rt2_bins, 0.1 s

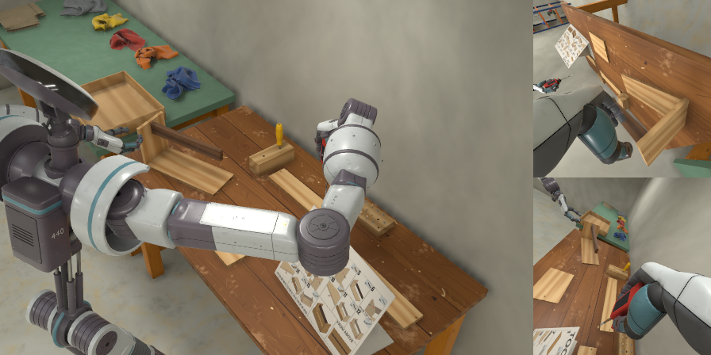R 623 -479 433, -1 0 -100, 64 77 -1, 35, tips 20 30 153, 29 86 155, 5 86 154. L 623 366 219, 97 -3 -24, 11 94 33, 45, tips 21 -25 153, 30 -90 154, 6 -91 155. Base. Camera -608 -969 1500, 65 38 -66, 49 -87 -1

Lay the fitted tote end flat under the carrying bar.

0 128 128 128 128 128 128 211 128 128 128 128 128 128 128 128 128 128 129 126 126 128 129 158 128 128 128 128 128 128 128 128 128 128 128 128
